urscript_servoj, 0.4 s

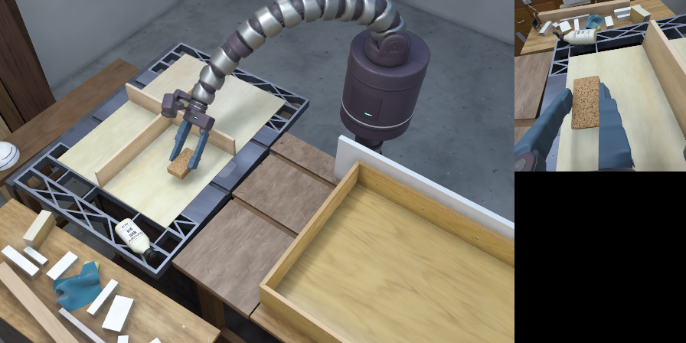R joints 52 25 -10 13 -99 -10 -101, 778 -383 86, 76 5 -65, 6 -100 -1, 61. Torso joints 297. Camera 1576 565 1502, -51 -38 -78, -60 80 0
servoj([0.9096, 0.4433, -0.1713, 0.2270, -1.7358, -0.1812, -1.7545])
rq_move(122)
set_torso([0.297])

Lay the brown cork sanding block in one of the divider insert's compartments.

servoj([0.8177, 0.5215, -0.0617, 0.1264, -2.0470, -0.2126, -1.5153])
rq_move(143)
